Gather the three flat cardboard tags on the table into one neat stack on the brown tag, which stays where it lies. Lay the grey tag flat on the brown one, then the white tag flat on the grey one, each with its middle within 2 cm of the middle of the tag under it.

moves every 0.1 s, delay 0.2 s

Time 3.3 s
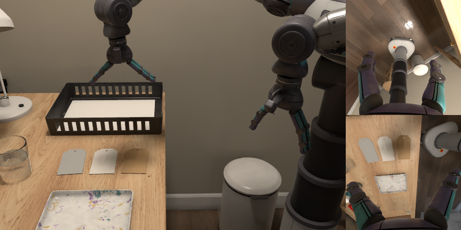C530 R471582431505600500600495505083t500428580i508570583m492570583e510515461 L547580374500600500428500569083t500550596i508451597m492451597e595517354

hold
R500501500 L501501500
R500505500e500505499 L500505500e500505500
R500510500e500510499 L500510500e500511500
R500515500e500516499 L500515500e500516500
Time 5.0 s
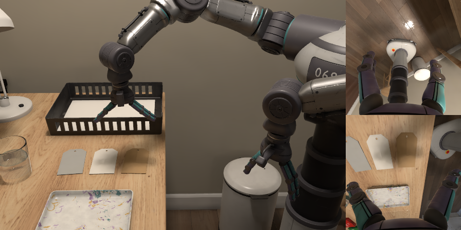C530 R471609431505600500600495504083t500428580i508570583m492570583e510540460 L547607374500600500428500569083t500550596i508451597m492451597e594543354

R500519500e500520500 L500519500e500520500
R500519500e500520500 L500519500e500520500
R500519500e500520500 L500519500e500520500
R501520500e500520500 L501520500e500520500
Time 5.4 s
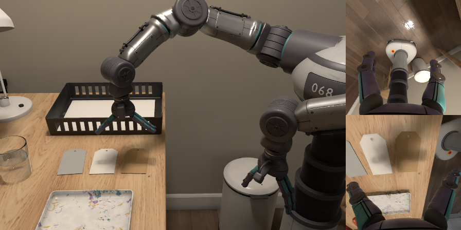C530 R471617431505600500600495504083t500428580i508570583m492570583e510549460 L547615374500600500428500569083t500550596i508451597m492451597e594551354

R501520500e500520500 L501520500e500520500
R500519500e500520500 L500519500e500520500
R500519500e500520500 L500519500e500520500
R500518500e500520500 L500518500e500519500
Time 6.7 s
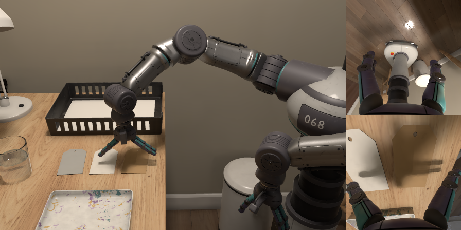C530 R471634431505600500600495504083t500428580i508570583m492570583e510567460 L547632374500600500428500569083t500550596i508451597m492451597e595570354

R498513494
R500511498
R500508500
R500506500
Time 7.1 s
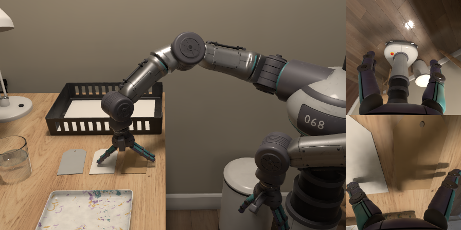C530 R470638429507600500600493505083t500428580i508570583m492570583e509571457 L547632374500600500428500569083t500550596i508451597m492451597e595570354

hold
L499500500
hold
hold
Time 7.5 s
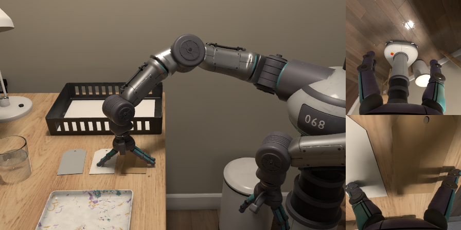C530 R470640429506600500600494505083t500428579i508570583m492570583e509572457 L547632374500600500428500569083t500550596i508451597m492451597e595570354

R500503506
R500502511
R501502517
R502502521
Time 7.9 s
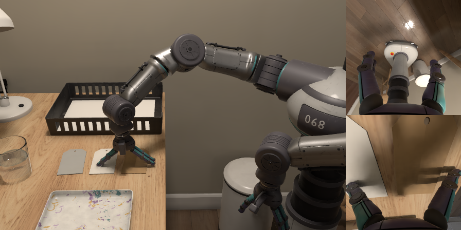C530 R470640429505600500600495505083t500428579i508570583m492570583e509572457 L547632374500600500428500569083t500550596i508451597m492451597e595570354

R502502522
R501502521
R501502520
R501502517
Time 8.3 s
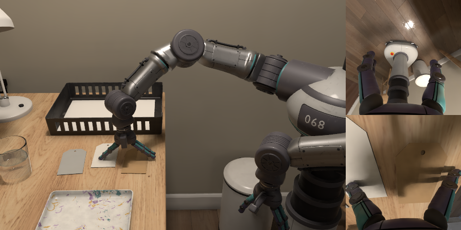C530 R470640437505600500600495506083t500428579i508570583m492570583e509570463 L547632374500600500428500569083t500550596i508451597m492451597e595570354

R501502511
R501501506
R501495503
R501489502
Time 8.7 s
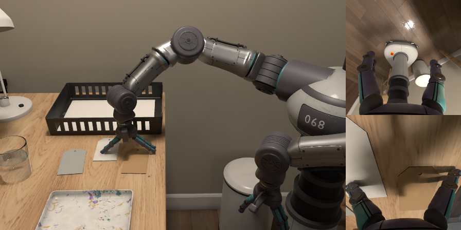C530 R470640443505600500600495506083t500428579i508570583m492570583e510570468 L547632374500600500428500569083t500550596i508451597m492451597e595570354

R501487501
R501488500
R501492500
R500496500
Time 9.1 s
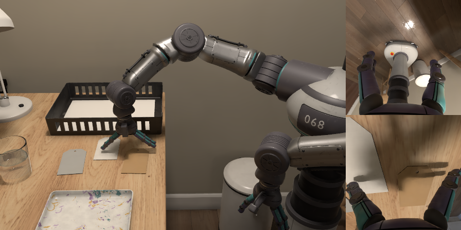C530 R470637444507600500600493505083t500428580i508570583m492570583e510568469 L547632374500600500428500569083t500550596i508451597m492451597e595570354

hold
hold
hold
R485500499500496500500
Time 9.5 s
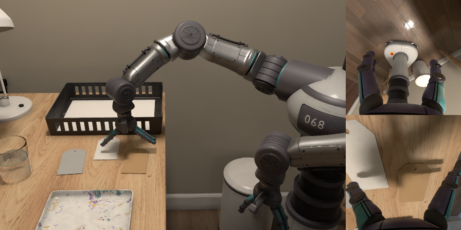C530 R470634444507600500600493505083t500428580i508570583m492570583e511567469 L547632374500600500428500569083t500550596i508451597m492451597e595570354

R470500497500491500500
R468500497500491500500
R475500497500492500500
R485500498500495500500
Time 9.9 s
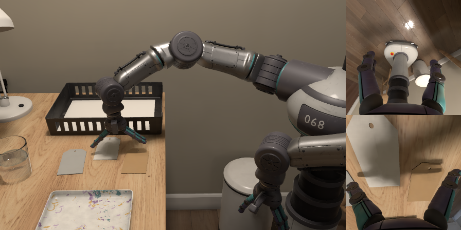C530 R462634443507600501599493514083t500428580i508570583m492570583e509572464 L546632374500600500428500569083t500550596i508451597m492451597e595570354

R493500500
hold
hold
hold
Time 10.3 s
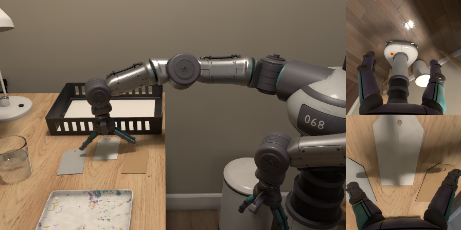C530 R456635443507600501598493520083t500428580i508570583m492570583e507583455 L547632374500600500428500569083t500550596i508451597m492451597e595570354

R501504497500506500500
R501508494500510500500
R500511495500507500500
R500512498
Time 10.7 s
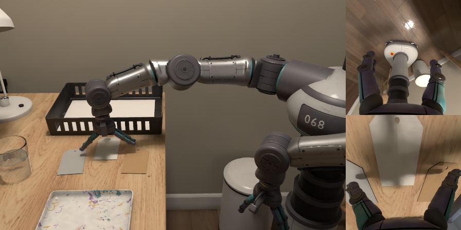C530 R457636442507600501599492514083t500428580i508570583m492570583e507584455 L547632374500600500428500569083t500550596i508451597m492451597e595570354

R501510500
R501507500
hold
hold
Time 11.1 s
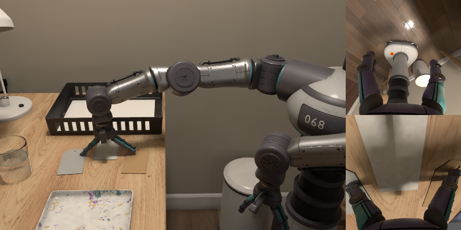C530 R456640441507600500599493510083t500428579i508570583m492570583e507588453 L547632374500600500428500569083t500550596i508451597m492451597e595570354

hold
hold
R504502496
R506502490
R509502484e501495500
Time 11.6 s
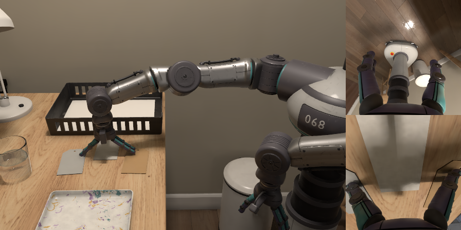C530 R456640441505600500599495510083t500428579i508570583m492570583e507588453 L547632374500600500428500569083t500550596i508451597m492451597e595570354

R511502480
R513502478
R515502479
R517502482
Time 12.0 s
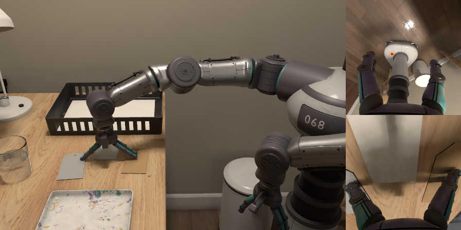C530 R458640435506600500599494509083t500427579i508570583m492570583e507585453 L547632374500600500428500569083t500550596i508451597m492451597e595570354

R520502485
R523502491
R525502497t500501501
R526501501
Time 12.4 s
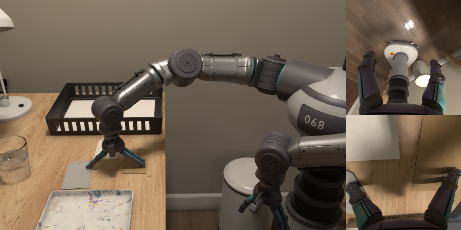C530 R465640426506600500599494509083t500427579i508570583m492570583e507579453 L547632374500600500428500569083t500550596i508451597m492451597e595570354

R526502503
R524502505
R520502507
R513502506t500501501
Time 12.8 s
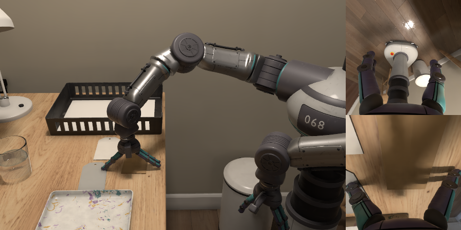C530 R475640426506600500599494510083t500428579i508570583m492570583e509572459 L547632374500600500428500569083t500550596i508451597m492451597e595570354

R506500504
R500493502
R493486501500500499500
R479486499500500501500
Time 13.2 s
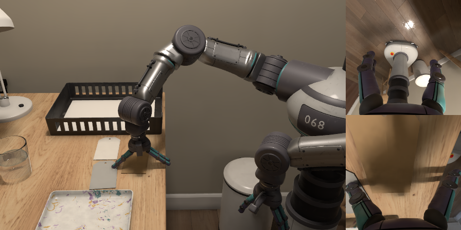C530 R481640428506600500599494510083t500428580i508570583m492570583e510569463 L547632374500600500428500569083t500550596i508451597m492451597e595570354

R466489498500500503500t500499499
R460491497500500503500
R461492497500500503500
R469493498500500503500
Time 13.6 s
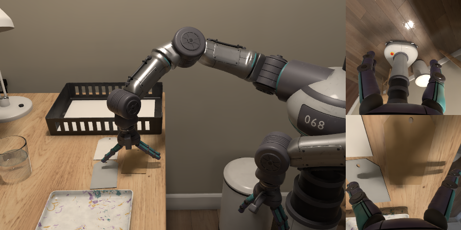C530 R472635427504600500599496510083t500428580i508570583m492570583e509570460 L547632374500600500428500569083t500550596i508451597m492451597e595570354

R479495499
R489497500
R495499500499501501500
R498499500
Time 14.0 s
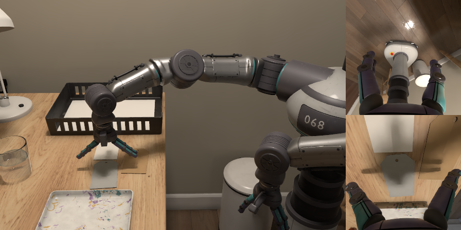C530 R458632426502600500599498510083t500428579i508570583m492570583e508581448 L547632374500600500428500569083t500550596i508451597m492451597e595570354

hold
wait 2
Rt500501502i500501499m500501499
Rt500506506i500496503m500496503
Rt500514512i500488509m500488509
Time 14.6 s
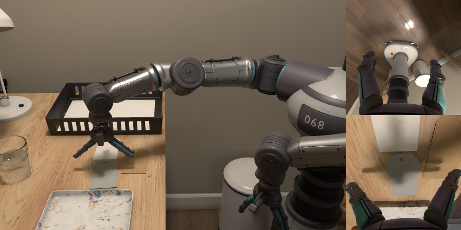C530 R457632426501600500600499509083t500428579i508570583m492570583e508583447 L547632374500600500428500569083t500550596i508451597m492451597e595570354

Rt500518514i500482512m500482512
Rt500517511i500485509m500485509
Ri500491504m500491504
hold
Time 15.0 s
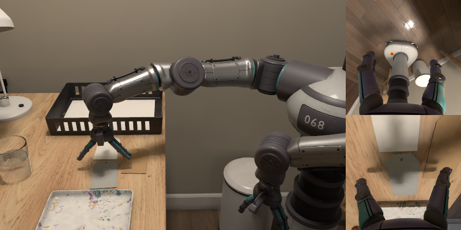C530 R457632426501600500600499509083t500439590i508558593m492558593e508583447 L547632374500600500428500569083t500550596i508451597m492451597e595570354

hold
Ri500502498m500502498
R500501500t500503500i500499498m500499498
R500502500t500507500i500496498m500496498
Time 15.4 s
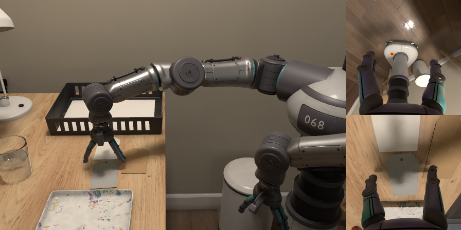C530 R457632426501600500600499509083t500450596i508546599m492546599e508583447 L547632374500600500428500569083t500550596i508451597m492451597e595570354

R500503500t500510500i500492498m500492498
R500504500t500507501i500501499m500501499
R500504500t500515501i500491501m500491501
R500503499t500498499i500500499m500500499
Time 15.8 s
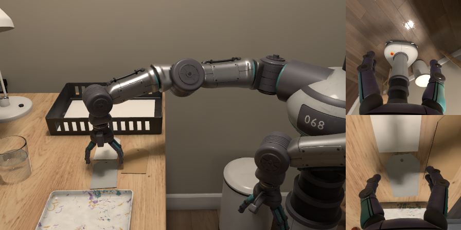C530 R457633426501600500600499509071t500458596i508540598m492540598e508584446 L547632374500600500428500569083t500550596i508451597m492451597e595570354

R500504499t500499499
R500505500i500501498m500501498
R500505501t500512500i500492500m500492500
R501506500t500500499i500500499m500500499
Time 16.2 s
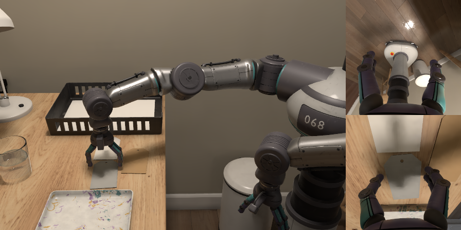C530 R457635426501600500600499509067t500461597i508539597m492539597e508586445 L547632374500600500428500569083t500550596i508451597m492451597e595570354

R501505500i500501500m500501500
Ri500503500m500503500
R500501501i500501500m500501500
Rt500499500
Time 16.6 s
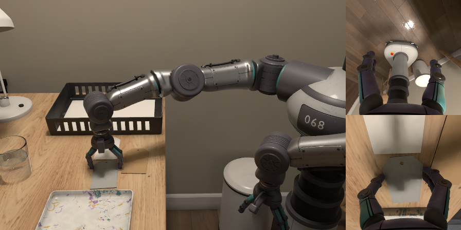C530 R457637426501600500600499509063t500463596i508537597m492537597e508587445 L547632374500600500428500569083t500550596i508451597m492451597e595570354

hold
R500501500t500506501i500497500m500497500
Rt500509500i500493500m500493500
Rt500512500i500490500m500490500
Rt500511500i500488500m500488500
R500502500t500501501i500497501m500497501
Rt500506500i500493500m500493500
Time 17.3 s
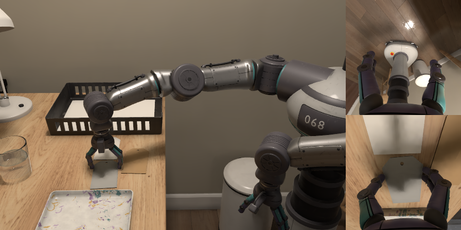C530 R457637426501600500600499509057t500465596i508534597m492534597e508587445 L547632374500600500428500569083t500550596i508451597m492451597e595570354

Rt500507500i500493500m500493500
Rt500509499i500491499m500491499
Rt500509499i500490499
Rt500511499m500490499
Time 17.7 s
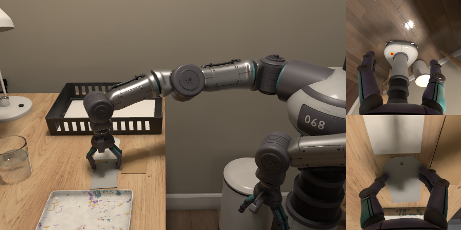C530 R457637426501600500600499509049t500470596i508530597m492530597e508587445 L547632374500600500428500569083t500550596i508451597m492451597e595570354

Rt500512499i500489500m500489500
Rt500513498i500488499m500488499
Rt500514498i500487499m500487499
Rt500516498i500486499m500486499
Rt500517497i500485498m500485498
hold
Rt500518497i500484498m500484498
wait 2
R499498500
R499493500
R500487500
R500486500
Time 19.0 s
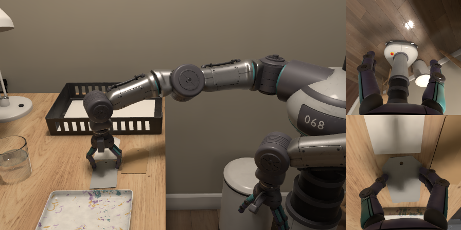C530 R457636426501600500600499509048t500470596i508530597m492530597e508587445 L546632374500600500428500569083t500550596i508451597m492451597e595570354

R500491500
hold
hold
hold
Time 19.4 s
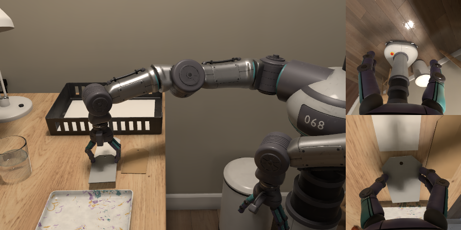C530 R457632426501600500600499509048t500470596i508530597m492530597e508584446 L547632374500600500428500569083t500550596i508451597m492451597e595570354

R506499505501502500500
R513499509501503500500
R517499512500502500500
R522499515499503500500e503477537
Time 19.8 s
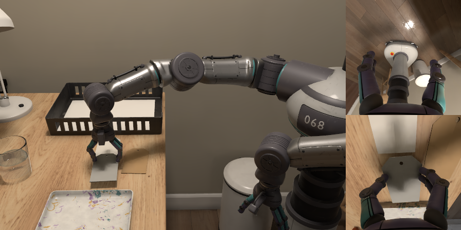C530 R458632428501600501600499507048t500470596i508530597m492530597e508581448 L546632374500600500428500569083t500550596i508451597m492451597e595570354

R527500519500504500500
R530500520500505500500
R529501518500505500500
R521505513
